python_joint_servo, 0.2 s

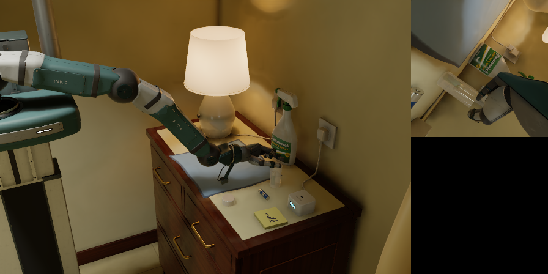R joints -80 96 47 -47 -83, 228 791 96, 72 67 -16, -68 73 3, 13, tips 15 26 125, 15 67 125, 7 43 72. Torso joints 832. Camera 1211 74 828, -80 37 -47, 42 91 -1
arm.servo_j([-1.401, 1.677, 0.816, -0.814, -1.453])
arm.gripper.move(0.013)
arm.move_thumb(0.015, 0.026, 0.125)
arm.move_index(0.015, 0.067, 0.125)
arm.move_middle(0.007, 0.043, 0.072)
torso.move(0.832)

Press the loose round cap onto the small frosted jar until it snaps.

arm.servo_j([-1.401, 1.666, 0.831, -0.813, -1.448])
arm.gripper.move(0.015)
arm.move_thumb(0.015, 0.024, 0.124)
arm.move_index(0.015, 0.069, 0.125)
arm.move_middle(0.007, 0.044, 0.074)
